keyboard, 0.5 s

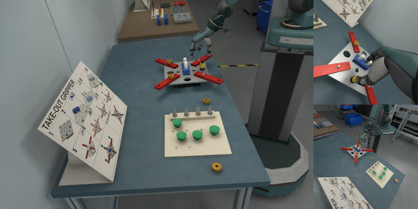R 167 490 1046, 0 100 1, -100 0 9, 38, tips 15 11 124, 15 83 126, 7 44 74. Base. Camera 642, -7 59 80, 99 11 0

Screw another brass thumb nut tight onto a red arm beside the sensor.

> a7 f41 s112 q15
